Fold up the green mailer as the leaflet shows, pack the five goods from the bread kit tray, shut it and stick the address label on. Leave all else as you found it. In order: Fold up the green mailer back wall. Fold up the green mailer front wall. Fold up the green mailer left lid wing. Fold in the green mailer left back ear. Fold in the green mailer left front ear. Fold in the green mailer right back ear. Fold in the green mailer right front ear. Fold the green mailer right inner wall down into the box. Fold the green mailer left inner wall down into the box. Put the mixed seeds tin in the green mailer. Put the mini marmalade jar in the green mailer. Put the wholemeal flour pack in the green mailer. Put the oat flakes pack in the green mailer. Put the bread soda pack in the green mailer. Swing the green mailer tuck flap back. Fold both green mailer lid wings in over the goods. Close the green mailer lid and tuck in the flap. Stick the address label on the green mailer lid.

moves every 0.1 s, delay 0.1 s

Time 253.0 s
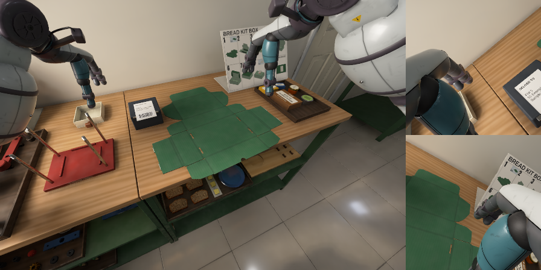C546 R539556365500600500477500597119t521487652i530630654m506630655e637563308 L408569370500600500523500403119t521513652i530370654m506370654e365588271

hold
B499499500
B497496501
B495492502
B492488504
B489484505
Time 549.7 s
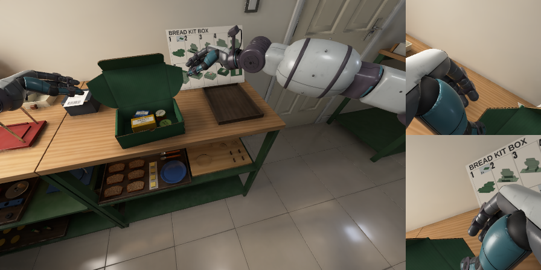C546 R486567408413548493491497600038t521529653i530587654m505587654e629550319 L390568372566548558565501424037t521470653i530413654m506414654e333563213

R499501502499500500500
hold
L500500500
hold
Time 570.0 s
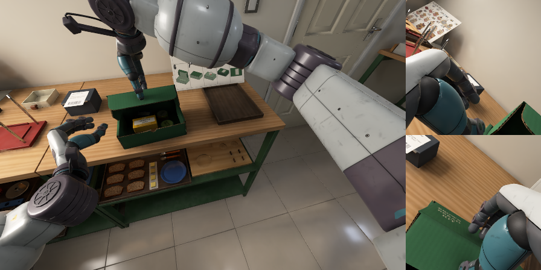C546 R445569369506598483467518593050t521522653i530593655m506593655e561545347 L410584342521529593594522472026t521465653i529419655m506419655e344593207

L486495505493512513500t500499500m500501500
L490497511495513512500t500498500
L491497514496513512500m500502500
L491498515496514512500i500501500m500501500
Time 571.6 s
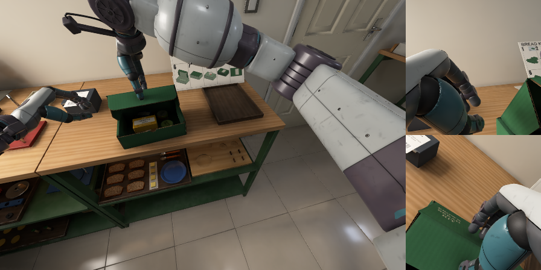C546 R445569369506598483467518593050t522523653i530593655m506593655e561545347 L397581360542570559528551419015t522460653i529424655m506424655e332556203

hold
Rt500501500
hold
hold
L500501501
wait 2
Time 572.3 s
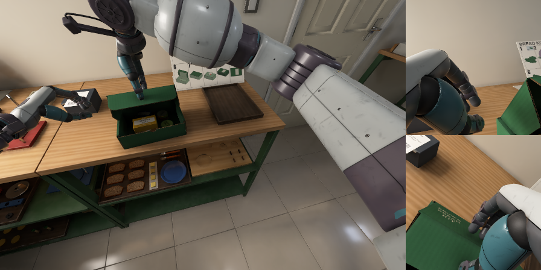C546 R445569369506598483467518593050t521522653i530593655m506593655e561545347 L397581360542570558527552419015t522460653i529424655m506425655e331555203

hold
L497501506498505504500t500499500i501501500
L495501511497510509500t500498500i501502500m500501500
L494499514498513510500t500496499i500503499
Rt500501500 L497501513498513509500t500499500i500501500m500501500e499489516
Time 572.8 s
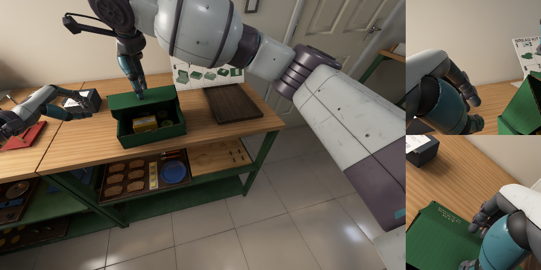C546 R445569369506598483467518593050t521523653i530593655m506593655e561545347 L396582363541574553516551416013t522459653i530426655m506425655e331552208

L498501513499512507500t500499500i500501500m500501500
L500501512500512507500m500501500
L500500512501512506500
Rt500502500 L501501513500513506500e503505520
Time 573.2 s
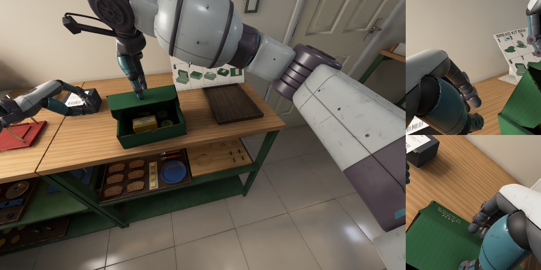C546 R445569369506598483467518593050t521522653i530593655m506593655e561545347 L395583367541579546497551414011t522457653i530427655m506426654e331549215

L502502515500514506500
L503504516500516507500t500498500i500501500e506522526
L503504517501517507500t500494498i500504499m500502499
L503503517501517507500t500499500i500501500m500501500
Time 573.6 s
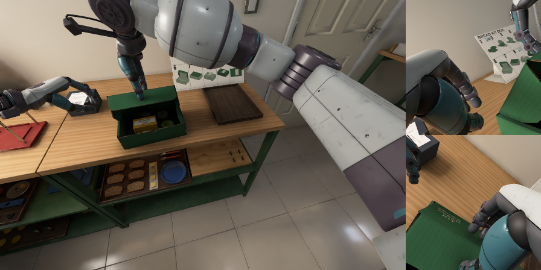C546 R445569369506598483467518593050t521523653i530593655m506593655e561545347 L396584373543582537475550417009t522456653i530427655m506426654e333556225

Rt500501500 L503502517501517508500t500495498i500503499m500502499
L503503516500517508500t500502501i500500501m500501501
L503504516500517508500t500499500i500501500m500501500
L503504517500517508500t500493498i499505498m500502499
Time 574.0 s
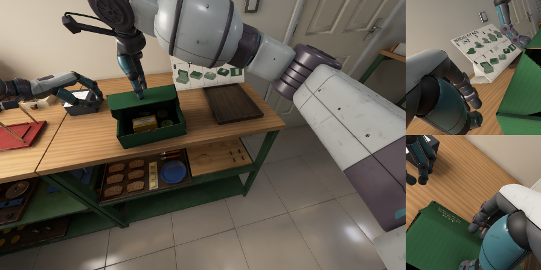C546 R445568369506598483467518593049t521523653i530593655m506593655e561545347 L397585378542586529454548425004t522453652i530430654m506428654e337560235

L502504517500517508500t500499501i500501500m500502500
L503503517500517508500t500498501i500503501m500504501e516500539
L503504516500516507500m500503501
L506504516500516507500t500497500i500504500m500505500
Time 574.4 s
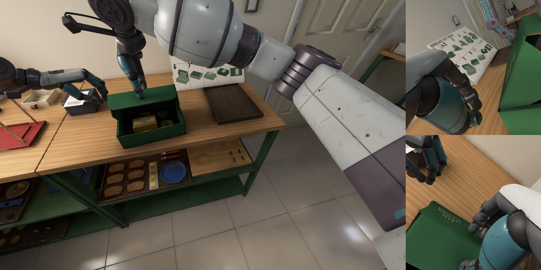C546 R445568369506598483467518593050t521523653i530593655m506593655e561545347 L398587384539590520433542439000t522452653i530431655m506430654e343563250

Rt501500500 L508507516500516508500t500494498i500505498m500502499
L516511516501517508500t501485495i499510496m500505498
L524517515501517507500t503476490i499516493m500507496e525499539
L529521514501517506500t504474489i499518492m501508496
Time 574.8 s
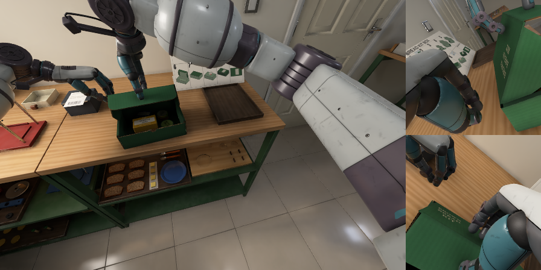C546 R445568369506598483467518593050t521523653i530593655m506593655e561545347 L403590391533594512415535460000t521448652i530435654m506436654e353563269

L529520513501515505500t504475489
L524522508500511504500
L518522503500506503500
Rt500501500 L511521499e503506502
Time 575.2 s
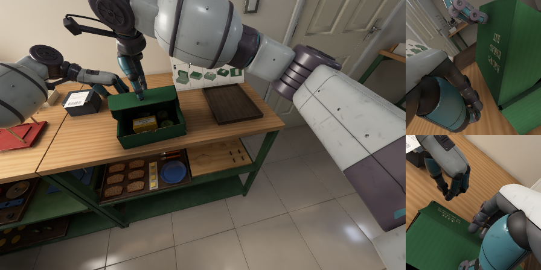C546 R445569369506598483467518593050t522522653i530593655m506593655e560545347 L413600395529595507407530477000t521446652i530435654m507437653e361566279

L507518497
L503512498
Rt500501500 L501507499
L500503500
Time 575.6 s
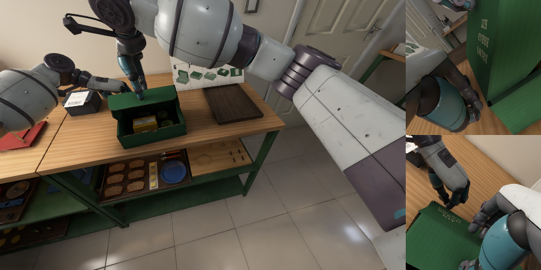C546 R445569369506598483467518593050t521523653i530593655m506593655e561545347 L416606394528596507407529478000t521446652i530435654m507437653e362568279

hold
hold
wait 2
R500501500501500500500 L500500500
R501501499502500501500 L500500499
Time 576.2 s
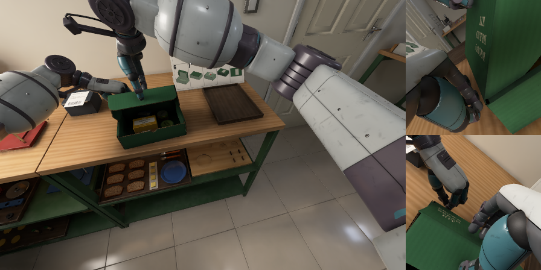C546 R445569369506598483467518593050t521523653i530593655m506593655e561545347 L416606394528596507407529477000t521446652i530435654m507437653e362568278

R503503496505500502500 L501500497
R505505493509500503500t500502500i500499500 L501501495
R506509491512500504500 L502500494
R506510491513500505500t499501500m500499500 L502500495
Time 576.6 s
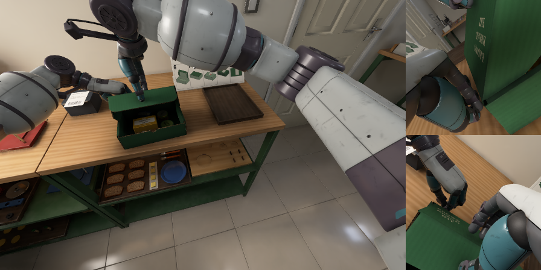C546 R446570368503600492467509594049t522523653i530593655m506593655e565547346 L416606392528596507407529477000t521446652i530435654m507437653e360568277

R504511491513500505500t499501500 L502499497
R503511492513500505500t499500500 L501500498
R502511492514500505500t499501500e513507498
R502512492514500505500t499502500i500499500m500499500
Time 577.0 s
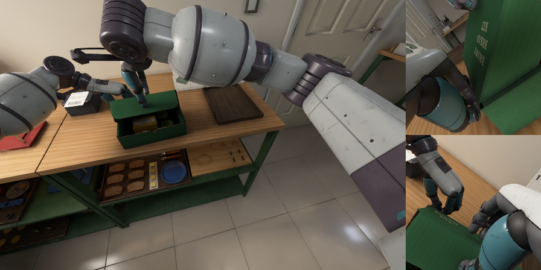C546 R447573365496599509467490594049t522523653i530592655m506592655e571550345 L416606391528596507407529477000t521446652i530435654m507437653e360569276

R502511493514500505500t500504500i500497500m500498500 L501500499
R502512494513500504500t501508499i499495499m500497499
R502512494513500504500t501512498i499493499m500496499
R502512494514500505500t500501500i500499500m500499500
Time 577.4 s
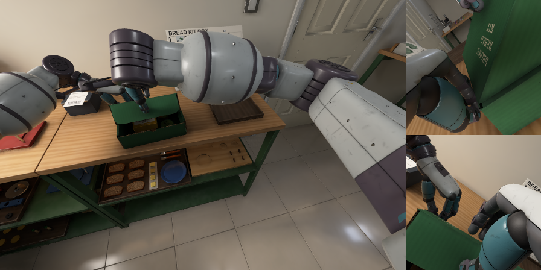C546 R448576363491596525468473591044t521525653i530589655m506590655e574553344 L417605391528596507407529477000t521446652i530435654m507437653e360568276

R502513495514500505500i500503501e509512496
R502513495514500505500
R502512496514500505500t500498501i500501500
R502514496514500505500t500501500i500498500m500499500
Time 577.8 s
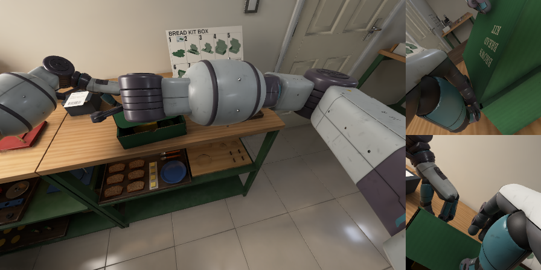C546 R448580362485589543470455584043t521526653i530590655m506589655e576558343 L417606391528596507407529477000t521446652i530435654m507437653e360568276

R502512497513500505500t500502500i500499500e505513497
R501511498511500504500t500503500
R501508499508500503500t500503500
R500505501t500503500
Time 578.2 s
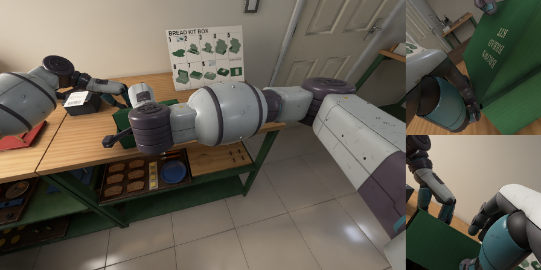C546 R449583360479579558474439574042t521526653i530588655m506588654e579563342 L417605391528596507407529477000t521446652i530435654m507437653e360568276

hold
hold
hold
R500502502t500503500
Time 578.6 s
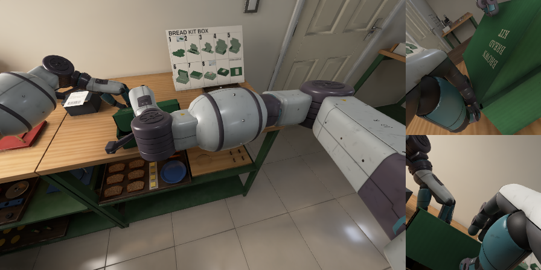C546 R449584360479578559474437573041t521527653i530589655m506588654e579564342 L417605391528596507407529477000t521446652i530435654m507437653e360568276

R500503502
R501504501t500502500i500498500m500499500
R501506501501501500500t500506499i500495499m500498499
R501507500t500505499
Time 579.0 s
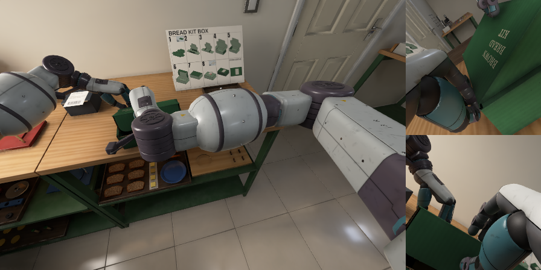C546 R449585360479577560474437573038t522529653i530587655m506587654e579564341 L417605391528596507407529477000t521446652i530435654m507437653e360568276

R500507500
R500506500499500500500
R501507499498500499500
R501507499496500498500
